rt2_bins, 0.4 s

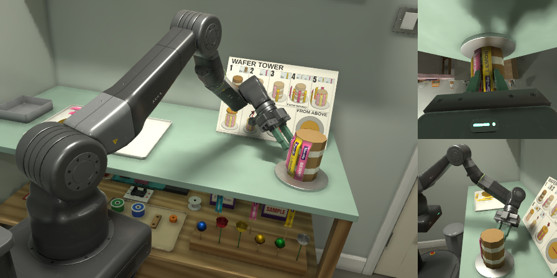R 655 -325 89, -34 -74 -57, 91 -40 -2, 31. Base. Camera -304 -429 561, 82 33 -46, 41 -91 9

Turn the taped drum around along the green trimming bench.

0 133 143 138 135 129 130 184 128 128 128
